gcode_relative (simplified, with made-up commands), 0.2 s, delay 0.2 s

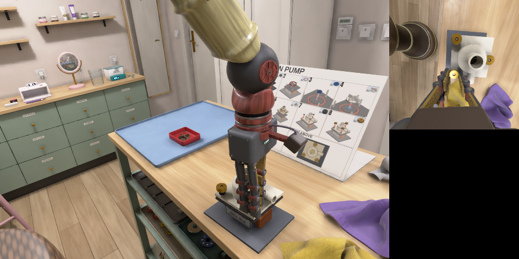R 535 -121 99, 1 0 -100, 99 13 1, 22. Camera 209 -385 466, 54 73 -42, 77 -63 -11

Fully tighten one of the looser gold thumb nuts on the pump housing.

G91 G1 X-2.5 Y1.2 Z-0.1 A0.3 B0.0 C-23.5 S10.0
